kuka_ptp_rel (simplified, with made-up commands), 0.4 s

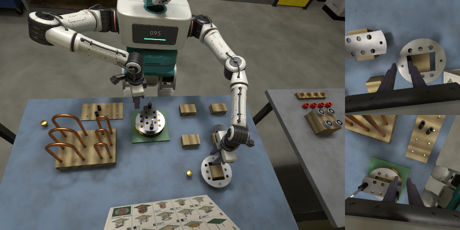R joints 114 29 -109 117 107 -75 -19, 369 -90 128, 0 0 -100, -98 -19 0, 27. L joints 93 20 -112 37 108 -80 -74, 638 277 53, 0 0 -100, 100 3 0, 37. Torso joints 326. Base. Camera 898 -77 872, -52 18 -84, 11 98 15

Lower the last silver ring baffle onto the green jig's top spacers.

R: PTP_REL {A1 -0.06, A2 18.68, A3 -4.61, A4 7.23, A5 -6.12, A6 -1.91, A7 -23.37}
L: PTP_REL {A1 -0.06, A2 -0.02, A3 -0.02, A4 -0.06, A5 0.01, A6 0.06, A7 -0.05}
L: GRIP(18.2)
